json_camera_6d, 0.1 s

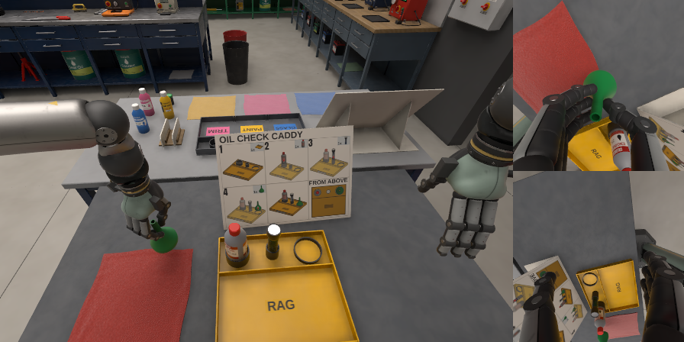R 352 83 474, 0 74 68, -10 67 -73, 126, tips 0 -75 145, 23 74 147, 0 74 147, -23 74 147. L -256 141 631, 0 72 69, 46 -62 64, 13, tips 0 15 144, 23 -11 146, 0 -16 147, -23 -11 146. Base. Camera 678, 0 -73 -68
{"right": {"position": [0.352, 0.083, 0.474], "rotation": [0.995, 0.071, -0.077, -0.105, 0.672, -0.733], "gripper": 0.126, "thumb": [0.000, -0.075, 0.145], "index": [0.023, 0.074, 0.147], "middle": [0.000, 0.074, 0.147], "ring": [-0.023, 0.074, 0.147]}, "left": {"position": [-0.256, 0.141, 0.631], "rotation": [-0.888, -0.317, 0.332, 0.459, -0.616, 0.640], "gripper": 0.013, "thumb": [0.000, 0.015, 0.144], "index": [0.023, -0.011, 0.146], "middle": [0.000, -0.016, 0.147], "ring": [-0.023, -0.011, 0.146]}, "base": [0.000, 0.000, 0.000]}

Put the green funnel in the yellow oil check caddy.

{"right": {"position": [0.352, 0.083, 0.474], "rotation": [0.995, 0.071, -0.077, -0.105, 0.672, -0.733], "gripper": 0.126, "thumb": [0.000, -0.075, 0.145], "index": [0.023, 0.074, 0.147], "middle": [0.000, 0.074, 0.147], "ring": [-0.023, 0.074, 0.147]}, "left": {"position": [-0.209, 0.161, 0.609], "rotation": [-0.888, -0.312, 0.338, 0.460, -0.614, 0.642], "gripper": 0.000, "thumb": [0.000, 0.011, 0.143], "index": [0.023, -0.011, 0.146], "middle": [0.000, -0.011, 0.146], "ring": [-0.023, -0.011, 0.146]}, "base": [0.000, 0.000, 0.000]}
